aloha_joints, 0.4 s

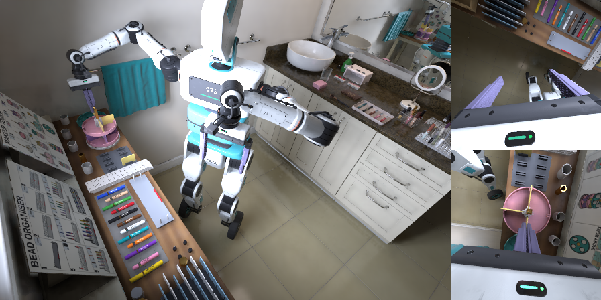R joints 66 120 -81 97 -67 76 -86, 214 -607 167, 11 18 -98, 87 -50 0, 2. L joints 109 40 -80 103 111 -108 69, 407 168 354, 0 0 -100, 0 -100 0, 128. Torso joints 402. Base. Camera 970 349 961, -70 -22 -68, -39 92 10
[1.908, 0.695, -1.388, 1.806, 1.933, -1.886, 1.196, 1.00, 1.154, 2.095, -1.417, 1.692, -1.172, 1.319, -1.509, 0.01, 0.402, 0.000, 0.000, 0.000]

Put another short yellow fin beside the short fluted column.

[1.908, 0.695, -1.388, 1.806, 1.932, -1.886, 1.195, 1.00, 1.152, 2.088, -1.446, 1.696, -1.176, 1.286, -1.511, 0.00, 0.402, 0.000, 0.000, 0.000]
